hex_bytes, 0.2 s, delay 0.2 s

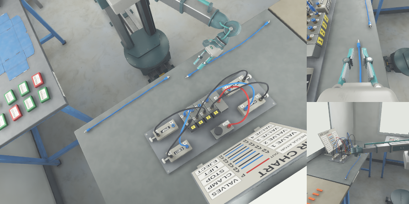R 48 1002 529, -69 59 -42, -51 3 86, 21. Base. Camera 1066, -18 93 32, 98 19 0

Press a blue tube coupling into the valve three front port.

7F87FE805800800800C88800800800
